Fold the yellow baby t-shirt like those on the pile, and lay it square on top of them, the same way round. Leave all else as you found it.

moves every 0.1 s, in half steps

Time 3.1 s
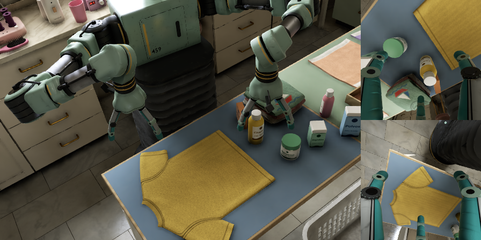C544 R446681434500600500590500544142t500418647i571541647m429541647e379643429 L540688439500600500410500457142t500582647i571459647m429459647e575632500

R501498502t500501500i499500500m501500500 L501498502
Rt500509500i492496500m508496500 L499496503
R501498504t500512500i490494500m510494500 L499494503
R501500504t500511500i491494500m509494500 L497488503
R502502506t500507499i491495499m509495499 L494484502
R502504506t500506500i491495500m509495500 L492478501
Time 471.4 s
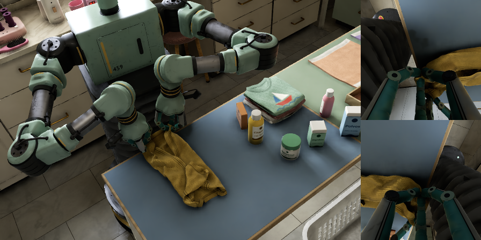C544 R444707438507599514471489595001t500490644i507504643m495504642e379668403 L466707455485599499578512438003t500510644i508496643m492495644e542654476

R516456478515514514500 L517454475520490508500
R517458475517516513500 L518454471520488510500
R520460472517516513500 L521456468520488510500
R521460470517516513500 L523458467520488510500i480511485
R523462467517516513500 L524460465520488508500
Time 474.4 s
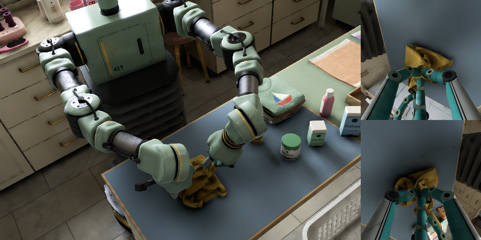C544 R475697393497589545520456588000t500490644i507504643m495505642e423645412 L499696405462589525586544474003t500510644i508496644m492495644e523643461

R510532486492510494500 L513536481491494497500
R509530489492508494500 L511536484492496496500
R505532490492508496500 L509534489492496496500
R504530492492508496500 L505534490492496496500
R503528495492508496500 L504530494492496496500
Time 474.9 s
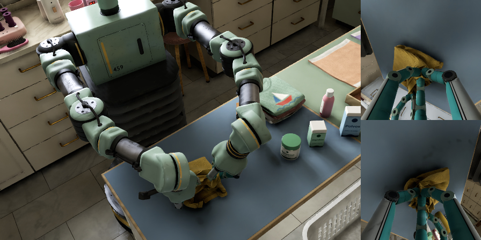C544 R478704389503591541524460588000t500490644i507504643m496505642e424649413 L501704401464591519588540474003t500510644i508496644m492495644e522647460

R500524500494506496500 L503528497492496496500
R501520502495506497500 L502524499
R499518503497504497500 L500520500495498497500
R499514503497504497500 L501514502
R497510503 L501510502
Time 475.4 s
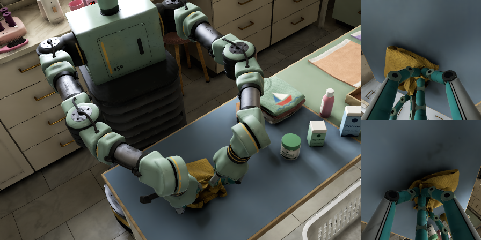C544 R479708388506592538526462589000t500490644i507504643m496505642e420653411 L502709399465592515589538474003t500510644i508496644m492495644e524650461

R496506506497502499500 L499506504497498499500
hold
hold
hold
hold
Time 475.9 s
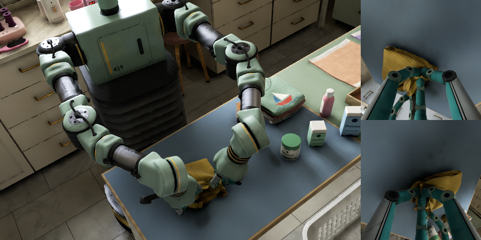C544 R479710388507593537527463589000t500490644i507504643m496505642e419654410 L502710399465593514589537475003t500510644i508496644m492495644e525651462

R497496503
hold
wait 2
R497496505 L497494505
R496492506 L496492506
R496488508 L496488508
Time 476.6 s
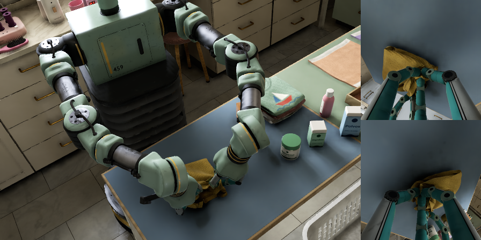C544 R479709388507593537527463589000t500490644i507504643m496505642e419653410 L502710399465593514589537475003t500510644i508496644m492495644e525651462

R494484508 L496484508
R494480508 L496480508
R495478510 L495476510
R495474510502500499500 L495474510501500502500
R494474513504500499500 L494472513503500503500
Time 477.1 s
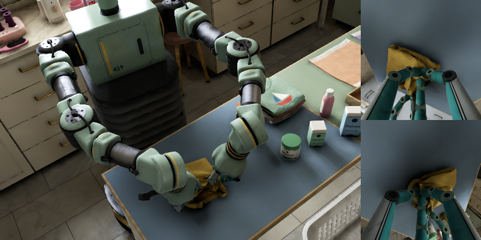C544 R478706388507593537526463589000t500490644i507504643m496505642e417651410 L501707400465593514589537475003t500510644i508496644m492495644e527649463

R492472513506500498500 L494472513504500505500
R492472513508502497500 L492472515504500507500
R490470514508502497500 L493472517504500507500
R491472516509502497500 L491472518504500507500
R490472520509502497500 L492472520504500507500
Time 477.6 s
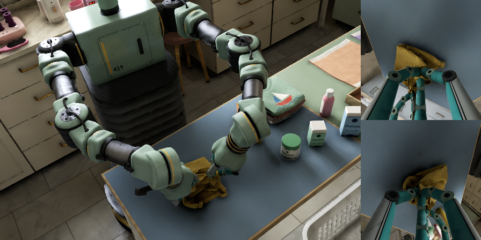C544 R477701390509591541527458587000t500490644i507504643m496505642e415649409 L500701403461591517588542476003t500510644i508496644m492495644e528646464

R490472520509500497500 L490472520504498507500
R486472522508500497500 L489472523505498509500
R485472524508500497500 L487472525505498509500
R485476526508502497500e480510492 L488476527505500509500
R485480526509502497500 L486480528504500507500
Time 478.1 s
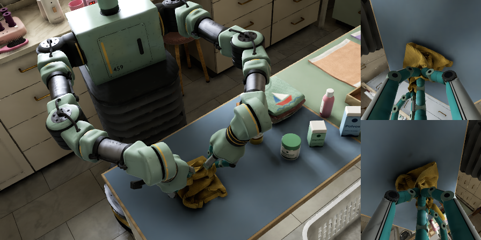C544 R475695394511588546526453584000t500490644i507504643m496505642e410648407 L498696406456588519585547478003t500510644i508496644m492495644e531645466

R486488528509502497500 L486486528504500507500
R485494530510502499500 L485492530504498507500
R484498533508502497500 L485496532505498509500
R484500533508502497500 L484500535505498509500i480511485
R485502526509500497500 L487502530505500509500
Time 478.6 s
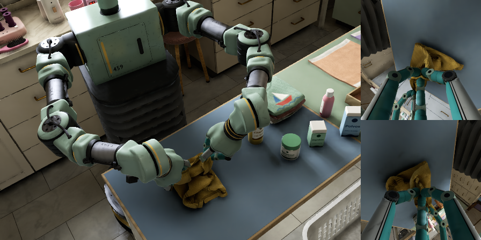C544 R473694400513585551527447581000t500490644i507504643m496505642e404653405 L496695412452585521583552480003t500510644i508496644m492495644e535646469

R489502518509500497500 L491504522504500507500
R494510508509500497500 L495510510504500507500
R498518501508502497500 L499516503504498507500
R501524496508502497500 L503524495504498507500
R504528492508502497500 L504528492504500507500
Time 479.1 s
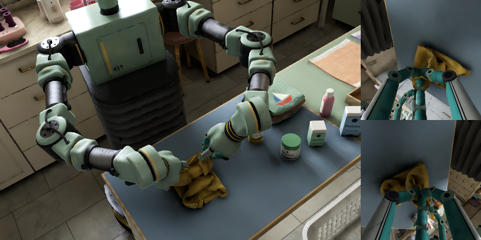C544 R472697401515582556526442577000t500490644i507504643m496505642e403656405 L495697414447582524580557482003t500510644i508496644m492495644e536649470

R503532491 L506532492504500505500
R505532490 L506532492
R505530490 L506530492
R506526492 L506526492
R503524491 L508524491
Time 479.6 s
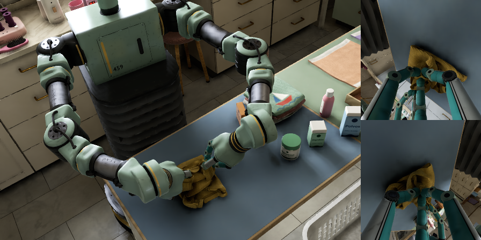C544 R473703398516580558526440576000t500490644i507504643m496505642e406658406 L496704411445580525579559483003t500510644i508496644m492495644e533653467

R503522491 L508524491
R504520492 L506522492
R502518493 L504518492
R503516495 L504514492
R501512496 L503512495
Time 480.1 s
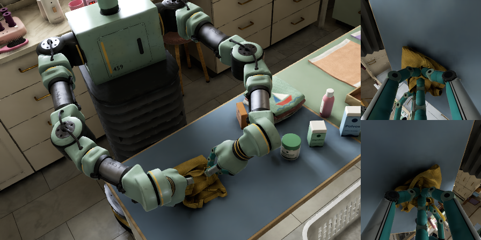C544 R474708396516580558526440576000t500490644i507504643m496505642e410659407 L498709409445580525579559483003t500510644i508496644m492495644e529655465

R501508497 L501510497
R500506500 L502506499
R499502503
hold
L497498505
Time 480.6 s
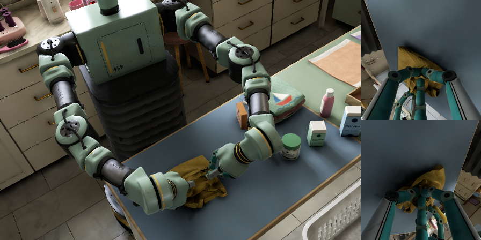C544 R475710395516580558526440576000t500490644i507504643m496505642e412660408 L498710408445580525579559483003t500510644i508496644m492495644e527655464

hold
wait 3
R496496508
R494496508
hold
hold
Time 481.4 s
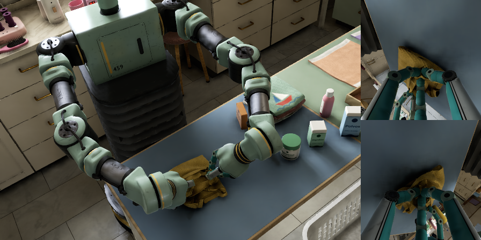C544 R475709395516580558526440576000t500490644i507504643m496505642e411660408 L498710408445580525579559483003t500510644i508496644m492495644e528655464

hold
R497498505
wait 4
Rt500510494i488493492m510492493 Lt500489494i486508491m515509490
Rt500500499i499500500m498499501 Lt500500499i498501498m502502498
Rt500493502i508505503m490504504 Lt500507502i507496502m494497502
Rt500492502i510505504m488505504 Lt500508502i508495503m492496502
Rt500493503i510505504m489505504 Lt500507502i508494503m492496502
Rt500494501i507504501m493504501 Lt500506501i506496502m494496502
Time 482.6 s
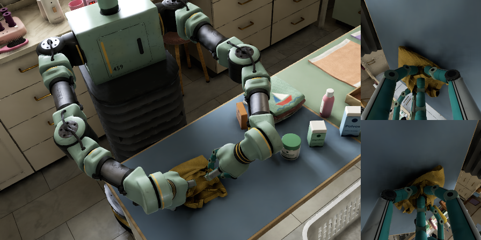C544 R475709395516580558526440576020t500482646i515509646m485509646e411660408 L498710408445580525579559483019t500518646i515492646m485491646e528655464

Ri503502500 Li503498500
R499496503498500501500t500497500i502502500m497502500 L499496503497500499500t500504500i503498500m497498500
R497496499494500502500t500497500i503502500m497502500 L500496500496500495500t500503500i503498500m497498500
R499494496492500501500t500496500i504502500m496502500 L501496497495500491500t500503500i503498500m497498500
R501494496488500502500t500496500i504502500m496502500 L503496495494500489500t500504500i504498500m496498500
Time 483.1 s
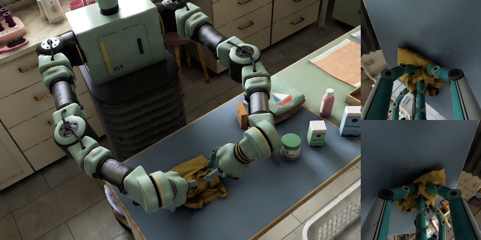C544 R475709395515581556526442577032t500476647i520512646m480512646e411659408 L499710407447581524580557483031t500523647i520488647m480488647e528655464

R502494493486500503500t500496500i503502500 L504494492492500488500
R502494493484500503500i503501500m498501500 L504494492491500486500t500504500i503498500m497498500
R503494491484498503500 L505494490491500486500t500502500i502499500m498499500
R504496492484500503500 L503496491491500486500
R505496490484500503500 L503498489491500486500
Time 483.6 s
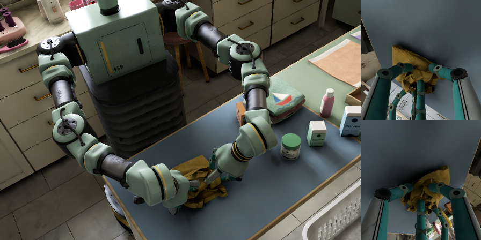C544 R476709392513587548527450583039t500472647i524514646m476514646e411657408 L500710405454587520585549480039t500528647i524486647m476486647e528653464

R506498492482500504500 L503498489490500484500
R505498490482500504500 L503498489490500484500
R506498492482498504500 L503498489492500484500
R506498492482498504500 L503500489493500485500
R506498492483498506500 L503500489491502486500
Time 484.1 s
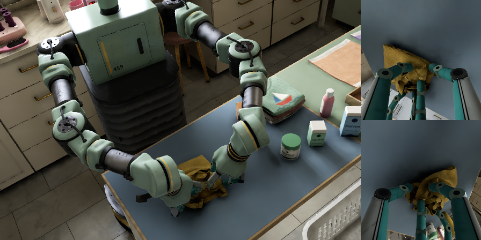C544 R477709389511592537528461588040t500472647i524514646m476514646e412656408 L501710401464592515589538477040t500528647i524486647m476486647e528651464

R505498490485500505500 L503498489491502486500
R505498490489500504500 L504496488492500488500
R504496488492500501500 L504496488
R503494491 L504494488
R502492493 L504494492499500498500
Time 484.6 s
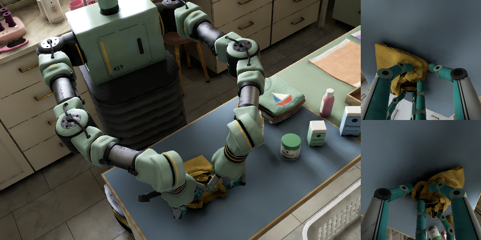C544 R479709386509595530528469591040t500472647i525514646m476514646e415654409 L502710398471595511592531475040t500528647i524486647m476486647e526650463

R501490496 L503490497
R500488500 L500488500
R499486503 L499484503
R497484505 L499482504
R495482504 L499482504
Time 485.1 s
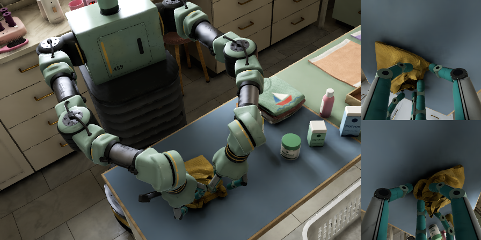C544 R479707385509595530528469591040t500472647i524514646m476514646e416653409 L503708397471595511592531475040t500528647i524486647m476486647e525648462

R495482504 L499482504
R495486504 L497486505
R497490505 L497488505
R497492505
hold
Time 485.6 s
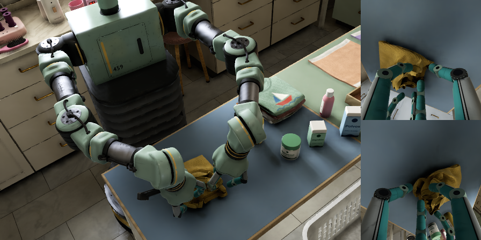C544 R479705385509595530528469591040t500472647i524514646m476514646e415651409 L503706397471595511592531475040t500528647i524486647m476486647e525647462

hold
hold
R497498503
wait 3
R497494505 L499494504
R497490505 L497490505
R497484505 L497484505
R497478505 L497480505
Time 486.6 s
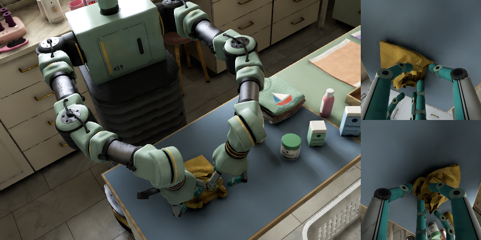C544 R479704385509595530528469591040t500472647i525514646m476514646e416650409 L503705397471595511592531475040t500528647i524486647m476486647e525646462

R496474506 L497474505498500501500
R494472508499500496500 L496472506496500501500
R492472509497502492500 L494472508493498504500
R494472513498502488500t500504500i496499500m503498500 L493474511491498505500t500496500i496502500m504502500
R491474516497502486500t500512500i490495500m510494500 L491474516489498506500t500488500i489506500m511506500
